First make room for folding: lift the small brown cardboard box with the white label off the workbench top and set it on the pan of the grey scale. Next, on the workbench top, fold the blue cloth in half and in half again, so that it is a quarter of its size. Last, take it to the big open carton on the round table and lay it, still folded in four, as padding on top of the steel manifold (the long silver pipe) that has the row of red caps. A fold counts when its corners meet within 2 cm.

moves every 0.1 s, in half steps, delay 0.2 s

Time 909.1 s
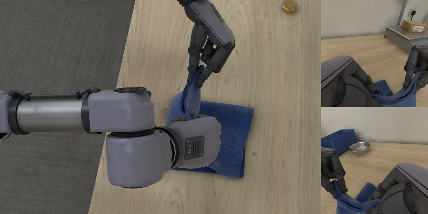C557 R509695370488573567599511506000t513537626i521551626m505545563r488543556l472540551e411661355 L514695392466573441409489540000t512462626i521447626m505455563r488457556l472460551e426661439

R538530494494500524500 L538530491514500521500
R532530494496500526500 L534530493514500521500
R520518496495502517500 L520520496509498514500
hold
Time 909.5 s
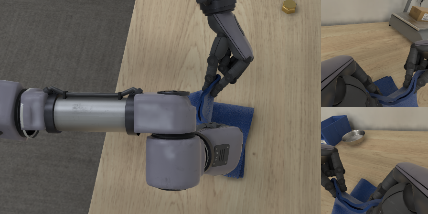C557 R516701369476572565596527506000t513537626i521551626m505545563r488543556l472540551e424652352 L521701391455572447412473538000t512462626i521447626m505455563r488457556l472460551e439652437

R496504502 L499504501501500501500
hold
L501498499
hold
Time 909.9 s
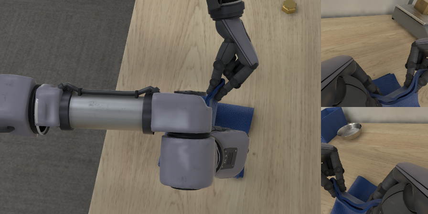C557 R517703368472571564594533504000t512537626i521551626m505545563r488543556l472540551e429647351 L522703390452571449413468537000t512462626i521447626m505455563r488457556l472460551e445646436

hold
hold
hold
hold
